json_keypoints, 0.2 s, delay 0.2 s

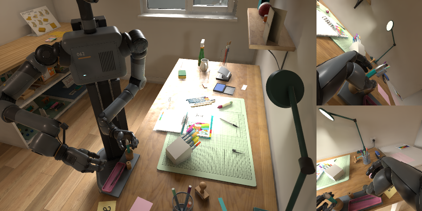R 541 -76 189, -28 65 -71, 91 41 1, 30, tips 16 23 123, 26 70 125, 6 70 124, -13 40 67. L 410 52 88, 99 -10 -1, -10 -99 -1, 34, tips 17 -21 124, 26 -72 125, 6 -72 124, -13 -40 67. Base. Camera 1155 15 863, -78 22 -59, 30 95 -5
{"right": {"points": [575.2, -153.3, 274.4, 518.4, -86.2, 188.9, 564.2, -65.4, 189.6], "thumb": [16.5, 23.3, 123.3], "index": [25.6, 69.9, 124.6], "middle": [5.6, 70.2, 124.3], "ring": [-13.1, 40.0, 66.7]}, "left": {"points": [290.6, 64.6, 89.0, 407.2, 25.3, 87.7, 412.7, 79.5, 88.1], "thumb": [17.0, -21.2, 123.7], "index": [25.8, -72.1, 124.5], "middle": [5.6, -72.1, 124.4], "ring": [-13.1, -40.4, 66.7]}, "base": [0.0, 0.0, 0.000]}

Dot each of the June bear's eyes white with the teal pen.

{"right": {"points": [574.9, -153.1, 274.6, 518.1, -86.0, 189.2, 563.9, -65.1, 189.9], "thumb": [16.4, 23.4, 123.3], "index": [25.7, 70.5, 124.3], "ring": [-13.2, 39.9, 66.8]}, "left": {"points": [290.1, 64.7, 89.6, 406.8, 27.3, 88.1, 412.0, 77.7, 88.4], "thumb": [17.0, -24.2, 123.7], "index": [25.8, -70.1, 124.5], "middle": [5.6, -69.1, 124.4], "ring": [-13.1, -40.6, 66.6]}}
